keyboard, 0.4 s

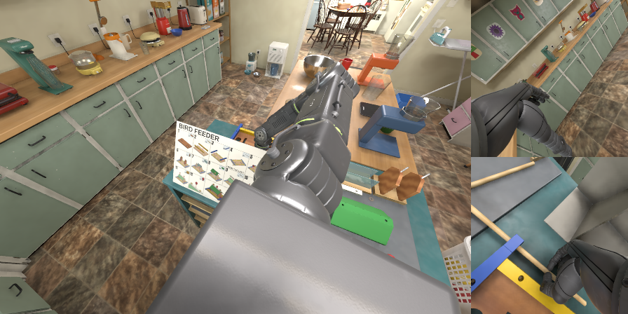R 133 657 478, 20 88 42, -38 47 -80, 0, tips 15 30 90, 16 45 92, 5 38 54, -8 35 48, -18 34 44. L -502 366 16, -18 97 18, 68 26 -68, 81, tips 13 10 103, 18 -89 104, 3 -90 105, -11 -90 102, -24 -88 86. Base. Head -60 52. Camera 678, 0 79 61, 100 0 0

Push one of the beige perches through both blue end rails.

R> a22 r1 w12
